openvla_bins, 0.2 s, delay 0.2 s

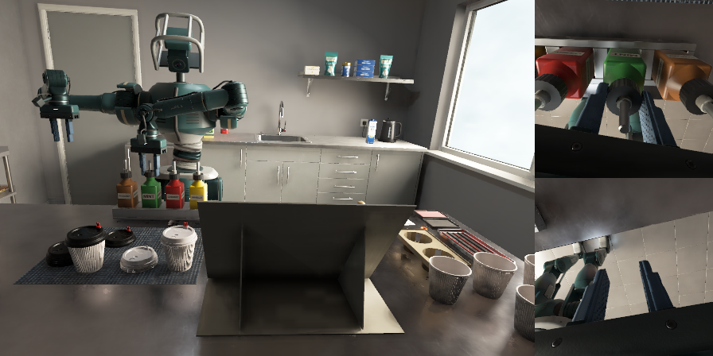R -748 -146 1140, -5 96 27, -100 -3 -8, 36. L -417 -20 1106, -5 96 27, -99 -8 11, 36. Base. Camera 467, 5 -96 -27

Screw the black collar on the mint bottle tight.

128 128 128 128 128 128 83 129 129 128 124 208 151 0 128 128 128
